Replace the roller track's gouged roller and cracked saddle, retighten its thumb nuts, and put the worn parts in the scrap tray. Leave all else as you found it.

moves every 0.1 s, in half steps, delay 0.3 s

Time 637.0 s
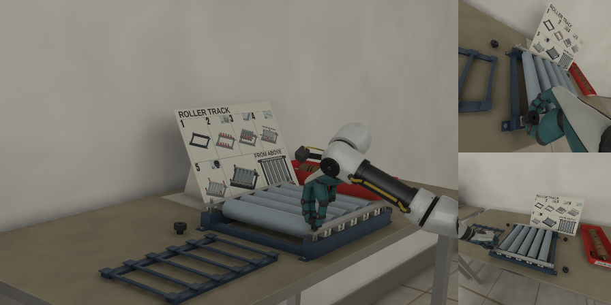C511 R555609627499600500468500595022t515527624i524564625m507565625r490543555l478542550e626589562

Rt500497500i500503500m500503500
Rt500495500i500505500m500505500
Rt499488500i500513500m500513500r500498504l501498502
Rt499490500i499513500m500511500r500499503l500498505
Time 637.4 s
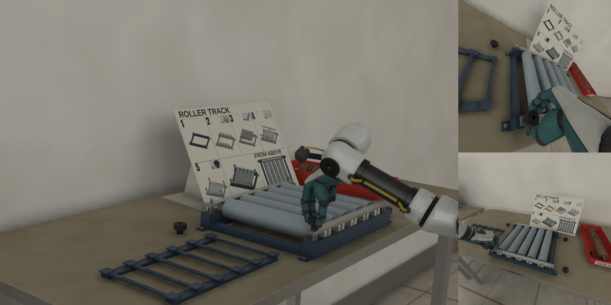C511 R555609627500600500468500595026t516525624i525566625m506566626r490543555l478542550e626589562

R499496498500500500500t500495500i499507500m500506500r500498507l500499504
Rr500499504l500499506
Rt500501500i500498500
R501496496500498500500r500500502l501500504
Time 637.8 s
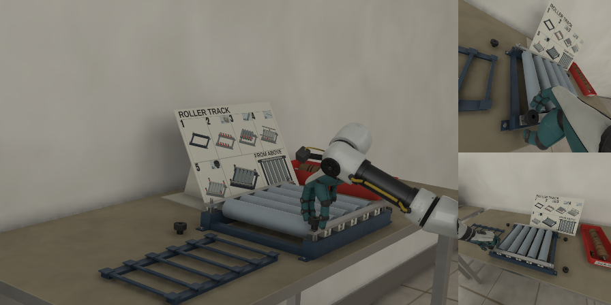C511 R556609627500600500468500595048t515515624i524579625m506578626r490542559l478540554e626589562

R501496496500486500500r500500502l501500502
R501496498500468500500r500500502
R502496499500448500500r500500502
R500496500500430500500
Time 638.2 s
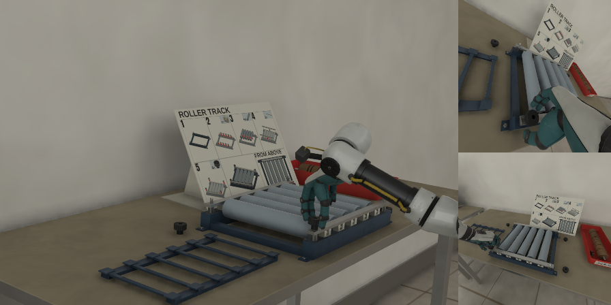C511 R555609627500600500467500594047t515516624i524578625m506578626r490541563l479539559e626589563

R499496498500422500500
R501496498501420502500
R501496498501420502500
R501496498501420502500
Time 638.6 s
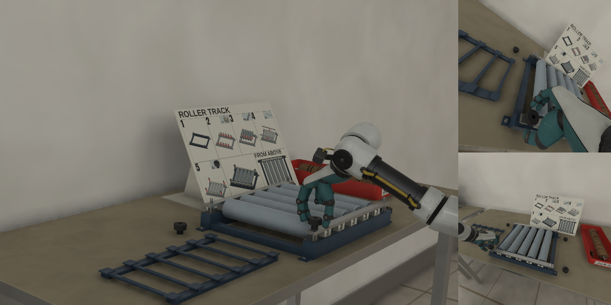C511 R555609627501600500436501577047t515516624i524578625m506578626r490540565l479539560e631591566

R499498498500420500500
R499496498498418501500
R499496498498420501500
R501496498498420501500
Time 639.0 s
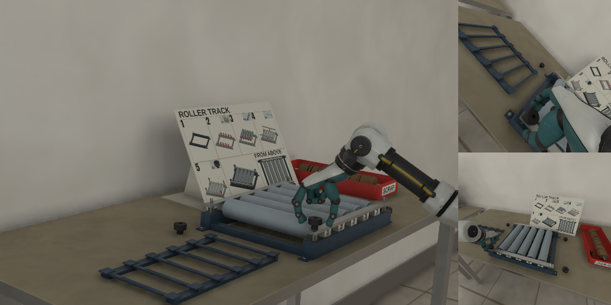C511 R556609627500600501406500534047t515516624i524578625m506578626r490540566l479539560e638592578

R501496498498420501500
R501496498498418501500
R499496498498420501500
R499496498500420500500
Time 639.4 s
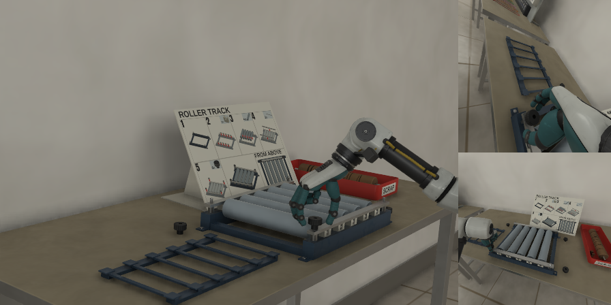C511 R556609627500600501402500481047t515516624i524578625m506578626r490540566l479539560e642589593

R499496498500420500500
R499496498500422500500
R499496498498436501500
R501494498500452500500
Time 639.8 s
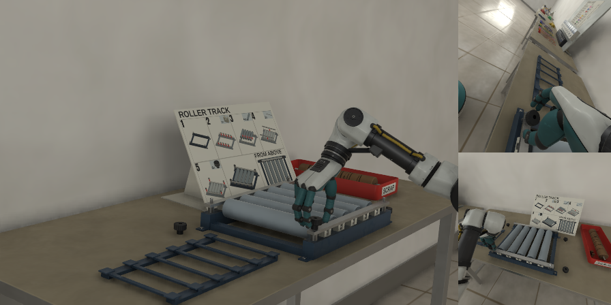C511 R556609627500600500425500434047t515516624i524578625m506578626r490540566l479539560e636582602

R501496496500472500500
R501496496
hold
hold
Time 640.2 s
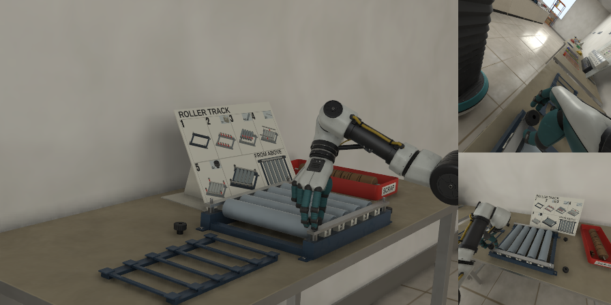C511 R555609627500600500457500410047t515516624i524578625m506578626r490540566l479539560e626576605

Rt500505500i500495500m500495500
hold
R501496498i500495500m500494500
Rt500503500i500495500m500494500
Rt500503500i500495500m500494500
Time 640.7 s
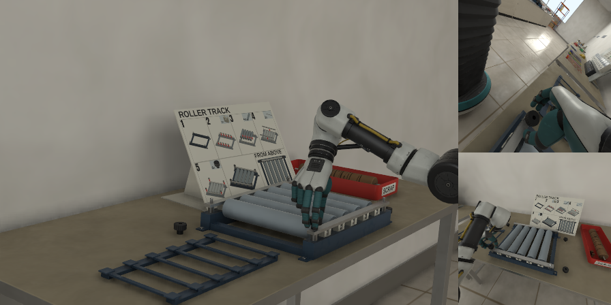C511 R555609627500600500459500409045t515517624i524577625m506577626r490540566l479539560e624575604

Rt500503500i500495500m500494500
Rt500504500i500495500m500494500
Rt500504500i500495500m500499499
Rt500504500i500494500m500500499
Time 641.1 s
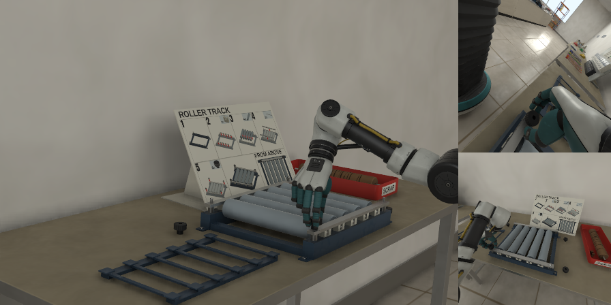C511 R555609627500600500459500409032t515521624i524569625m506569626r490540566l479539560e624575605

Rt500507499i499496499m500494498
Rt502522493i498489496m500486495r500500498l500500498
Rt503529490i497486495m500483494r500500497l501500497
Rt503530489i498485494m499484493
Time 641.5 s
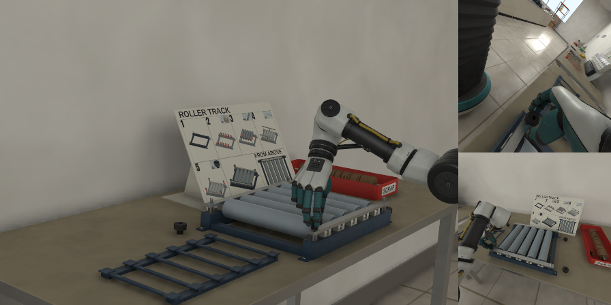C511 R555609627500600500459500409027t515524624i524565626m506567625r490540566l479539560e624575604

Rt502527491i498486495m499485494r500500497l501501497
Rr500500497
Rl500500498
Rt502530488i497485495m499483493r500500497l500500498
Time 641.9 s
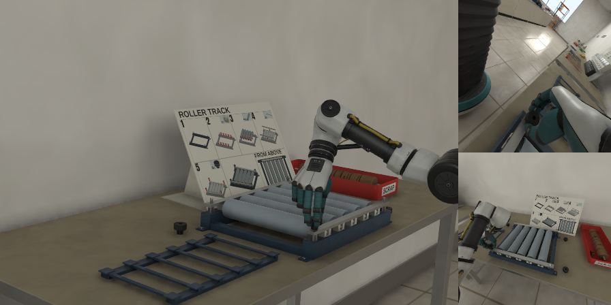C511 R555609627500600500459500409023t516526624i524564625m506565625r490540563l479539557e624575605

R501496498500502500500t503536484i497482493m499480491l500500498
R502496499500512500500t503538483i497481492m499479490r500501497l500501498
R499496498500524500500t503534485i497482493m500481491l500501498
R499496498500542500500t501526490i497487495m501484493r500501498l500501498
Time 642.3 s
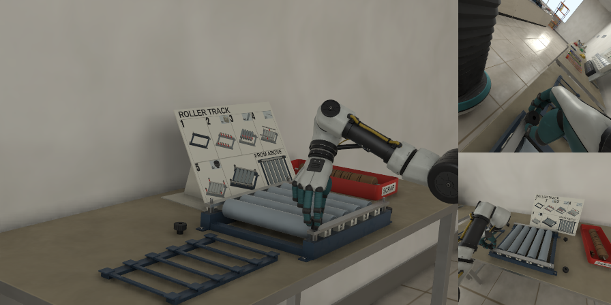C511 R555609627500600500459500409023t516527624i524564625m506565625r490540559l479540554e624575605

R499496498502556499500t502529489i496485495m501482493r500501499
R502496499502564499500t502533486i496483494m499481491l500501499
R502496499500568500500t503537483i496481493m498479490r499502499
R502498499500568500500m499479490
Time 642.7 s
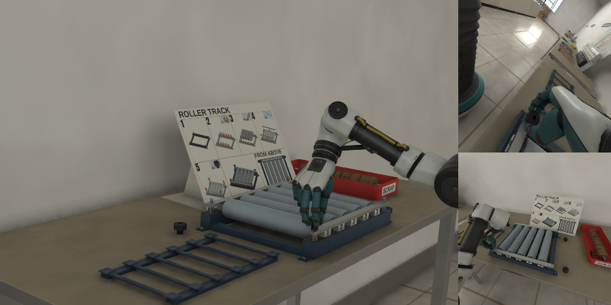C511 R555609627500600500442500418023t516527624i525564625m506565625r490541557l478541551e628577604

R500498500500568500500
R500498500502566499500t503536484
R500498500502566499500
R502498499502566499500
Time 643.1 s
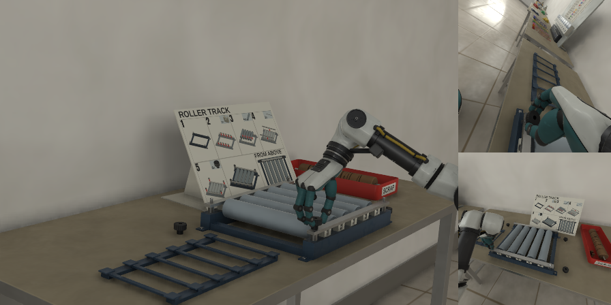C511 R555609627500600499413500450022t516528623i523564625m505565625r490543556l478542551e638583602

R502498501502566499500
R502498501502566499500
R502498499502566499500
R502498499502566499500
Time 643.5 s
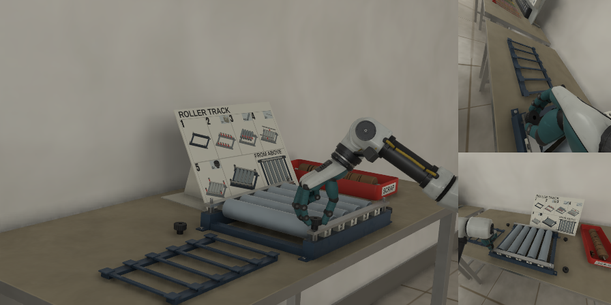C511 R555609627500600499400500492022t516527624i524564625m506565625r490543556l478542551e642588594

R504498499501566498500
R504498499499566498500t501536483
R504498499499566498500
R504498499501566498500
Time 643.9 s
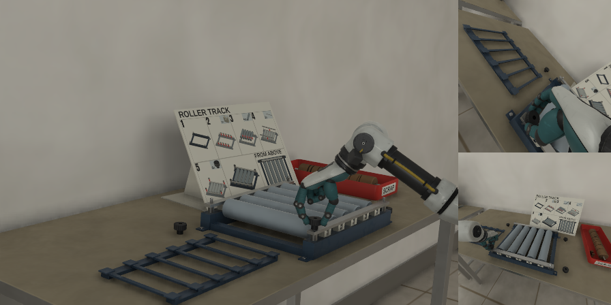C511 R555609627499600500406499534022t517527624i524565625m506565625r490543556l478542551e640592582

R504498499501566498500
R504498499501566498500
R504496499501564498500
R504496499501554498500
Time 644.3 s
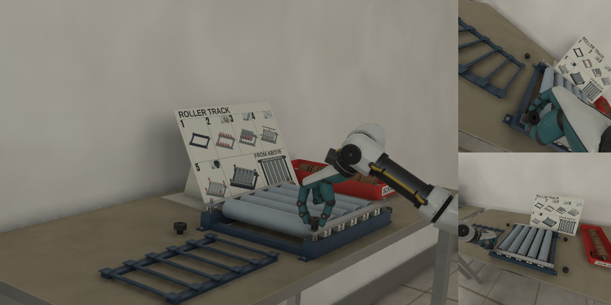C511 R555609627499600500429500571022t517527624i524565625m506565625r490543556l478542551e634592570

R506498498499540498500
R506498498499524498500
hold
hold
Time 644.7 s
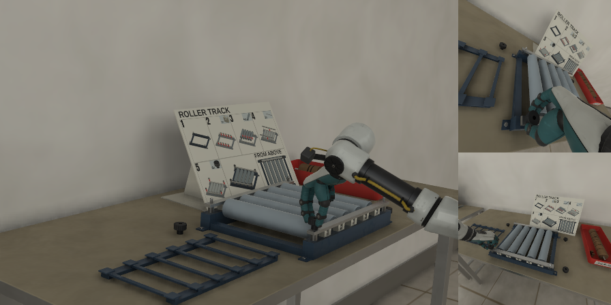C511 R555609627499600500461500592022t517527623i524564625m507565625r490543556l478542551e628590563

Rt500536484m499480491
hold
Rt499520494i499490497m499489496
Rt500501500i500499500m499500500
Rt500498500i500502500m500502500
R505498497t500496500i499504500m500504500
Rt499491500i499510500m500510500r500499502l500499501
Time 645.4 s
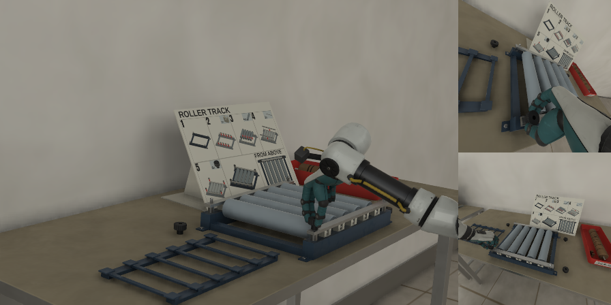C511 R555609627500600500468500595023t517527624i524565625m507565625r490543556l478542551e626589562

Rt498489500i499513500m500511500r501496503l501497503
R499498496t498493500i500509500r500499505l501498505
Rt499498500i500503499m500503499r500499504
Ri501499500r500501505l500500502
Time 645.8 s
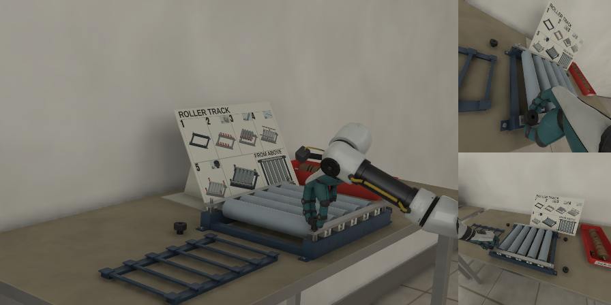C511 R556609627500600500468500595033t517522624i523570626m507571626r490543556l478541551e626589563

Rl500500502
R499496498500492500500r500500503
R499496498500478500500r500500502l500500502
R501496498500458500500l500500502
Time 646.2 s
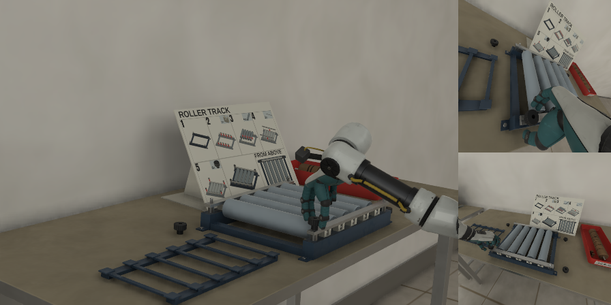C511 R556609627500600500468500595048t515515624i523578625m507578625r490541562l479539556e626589563

R501496498501438502500r500499501
R501496498501426502500r500499501l501500502
R501496498500420500500
R501496498500420500500
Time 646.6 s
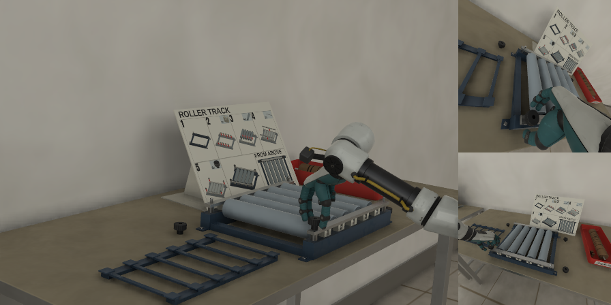C511 R555609627501600500456501590047t515515624i524578626m507578625r490541565l478539558e628590564

R499496498500420500500
R499498498499420502500
R499496498498420501500
R501496498498418501500
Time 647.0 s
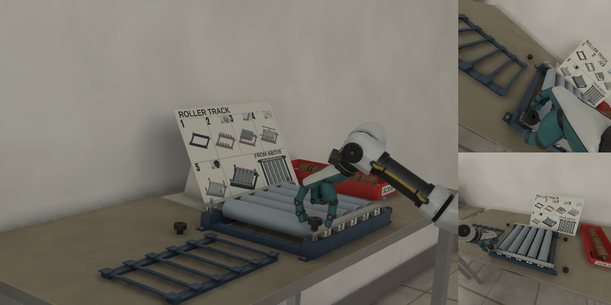C511 R555609627501600500418500557047t515515624i524578626m507578625r490540566l479539560e635592573

R501496498498420501500
R501496498498420501500
R499496498498420501500
R499496498500418500500
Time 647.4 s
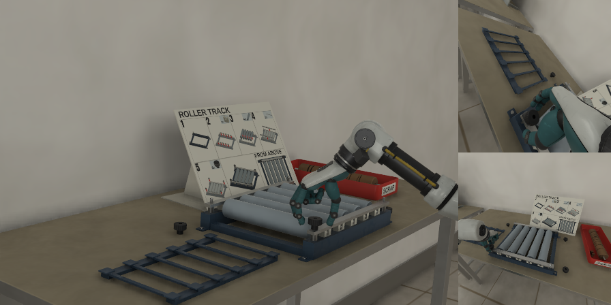C511 R555609627501600500400501507047t515515624i524578626m507578625r490540566l479539560e641590588

R500498500500420500500
R501496498498420501500
R501496498498420501500
R501496498498428501500
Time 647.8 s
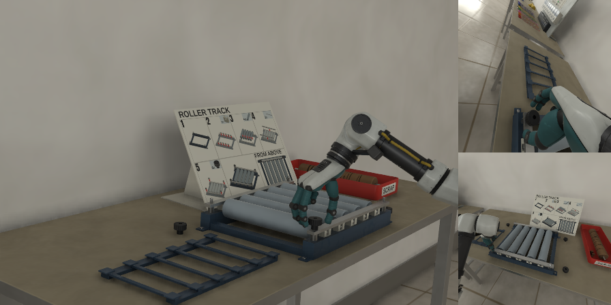C511 R555609627500600500410501456047t515515624i524578626m507578625r490540566l479539560e639585600

R499496498500440500500
R499496498500462500500
R501494496500482500500
R503496497
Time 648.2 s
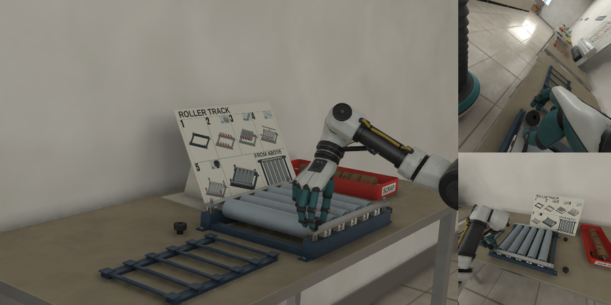C511 R556610627500600500444500417047t515515624i524578626m507578625r490540566l479539560e629578604

hold
hold
hold
hold
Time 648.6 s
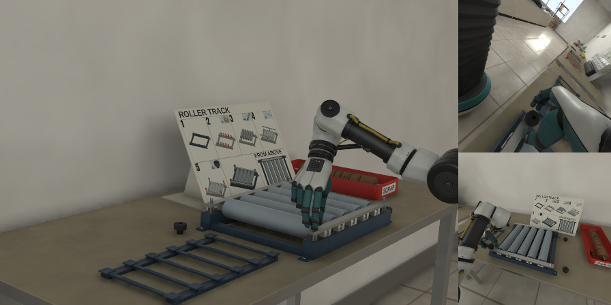C511 R555609627500600500459500409047t515515624i524578626m507578625r490540566l479539560e624575605

Rt500505501i500494500m500496501
hold
Rt500505500i500494500m500495500
Rt500505500i500494500m500494500
Rt499505500i500494500m500494500
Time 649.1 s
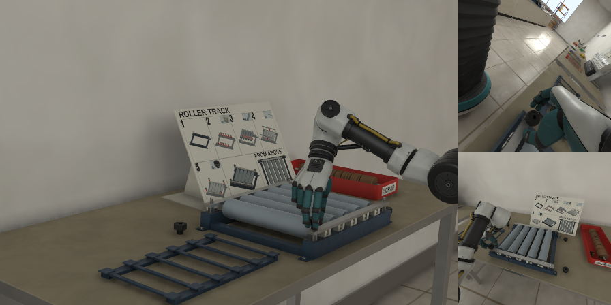C511 R555609627500600500459500409043t515517625i524575626m507576625r490540566l479539560e624575605

Rt499505500i500494500m500495500
Rt500505500i500494500m500494500
Rt500506500i499499500m500494500
Rt501508498i499495499m500496499l500500499
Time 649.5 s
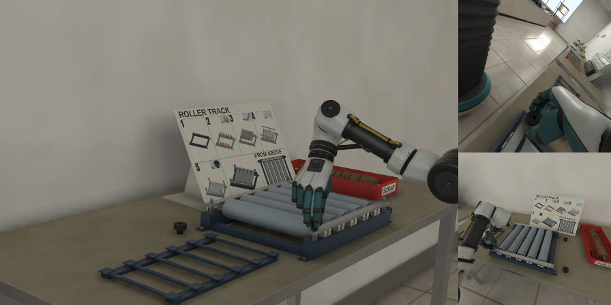C511 R555609627500600500459500409029t515524625i524567626m507569626r490540566l479539560e624575605

Rt502524492i498488496m499490495r500501498l500500498
Rt503531488i498484494m499486493r500500497l500500497
Rr500500497
Rt503530489i497483494m500485494r500500497l501500497
Rr500500497
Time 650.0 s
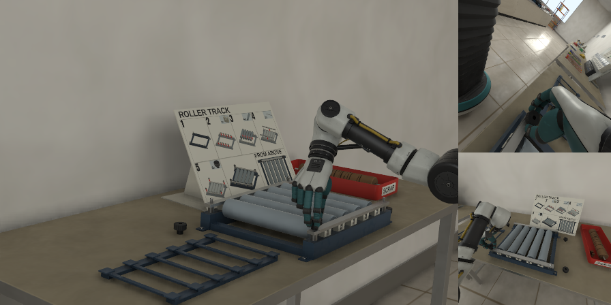C511 R555609627500600500459500409024t515527625i524565626m506567626r490540565l479539559e624575605

Rr500500497l501501498
Rm499485494r500500497l500500498
hold
Rr500501497l500500498
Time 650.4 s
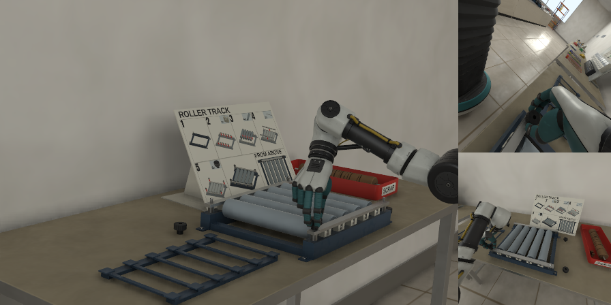C511 R555609627500600500458500409023t515528624i524564625m507566625r490540561l479539555e624575605

R499496498500510500500
R499496498500524500500
R501496498502544499500r499501499l500501499
R501496498502558499500t504534486i497481494m499483493
R499496498501564502500r499501499
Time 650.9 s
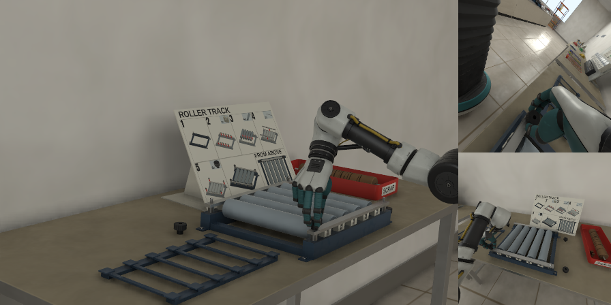C511 R556610627500600499457500410022t515528624i524564625m506566625r490541558l479540553e625575605

R499496498501566502500r500501499l500501499
R499496498500566500500i496481493
R499496498500566500500t504535485r500501499
R499496498500566500500i496480492m500483492
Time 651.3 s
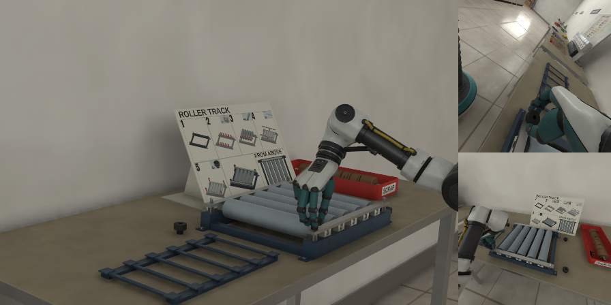C511 R555609627500600500430500429022t514528624i525564626m505566625r490542557l479541552e633580603

R502496499502566499500t505536484m500482492
R502496499502566499500t505537484i496479492
R502496499502566499500t505537483
R502496499502564499500t506540481i495477491m500480491
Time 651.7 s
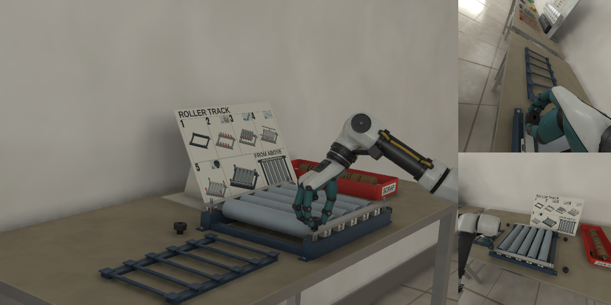C511 R555609627500600499406500465022t514528624i525564626m505566625r490543556l478542551e641586599

R502496499502564499500
R502496499502566499500
R502496499502566499500
R502496499501566498500
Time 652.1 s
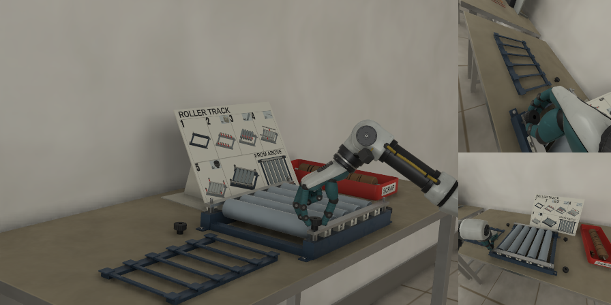C511 R555609627500600499400500508021t514528624i525564626m505566625r490543556l478542551e642590588

R502496499501566498500
R502496499501566498500
R502496499502566499500
R502496499502566499500
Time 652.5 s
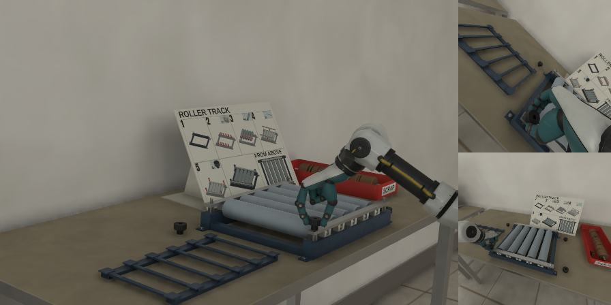C511 R555609627500600499413500549022t515528624i524564626m505566625r490543556l478542551e638592576

R504496499502564499500
R504496499501554498500
R504496499501540498500
R504496499499522498500
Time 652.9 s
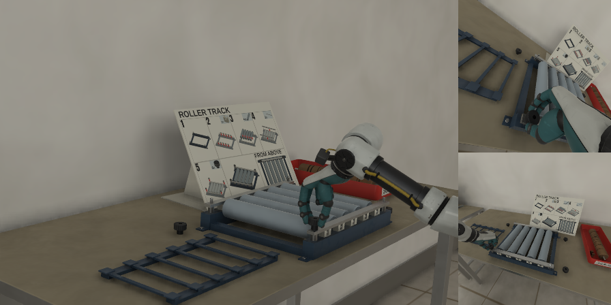C511 R555609627499600500442500581022t515528624i524564626m505566625r490543556l478542551e631591566

hold
Rt503540481i496476490
hold
hold
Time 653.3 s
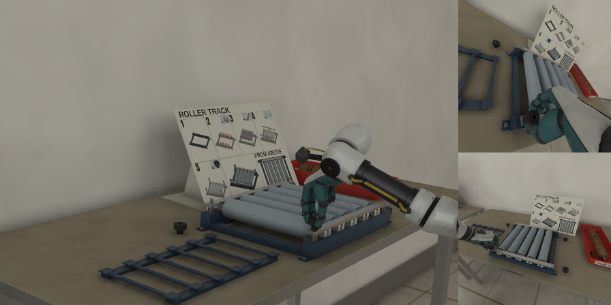C511 R555609627500600500467500594022t515528624i524564626m505565625r490543556l478542551e626589562

R504494499t501522493i497488496m500490496
R504494499500498500500t501500500i499500500m500499500
R504494499500484500500t500498500i499503500m500502500
R504494499500468500500t500497500i499504500m500504500
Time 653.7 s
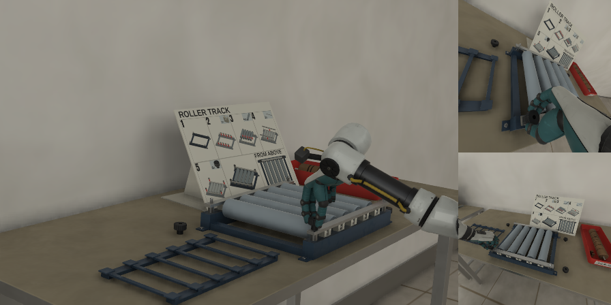C511 R555609627500600500468500595021t515528624i526564626m505565625r490543556l478542551e626589562

R503494497500446500500t499491499i500511499m500510499r500499502l500499501
R501496498500430500500t499487499i499514499m500513500r500498506l501497503
R499498498500420500500t499491499i499510499m501507500r500499504l501498505
R499498498500418500500t500497500i499503500r500499503
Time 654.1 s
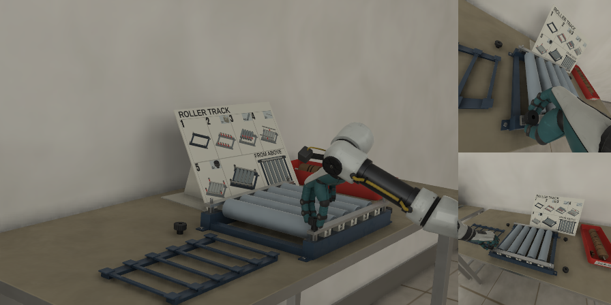C511 R555609627500600500460500592027t516525625i525567626m505568625r490543556l478542551e627590563

R499496496500418500500r500499505l500500502
R501496496500420500500t500502500i500498500l500500502
R501496496501420502500t500501500r500500504
R501498498499418502500l500500502
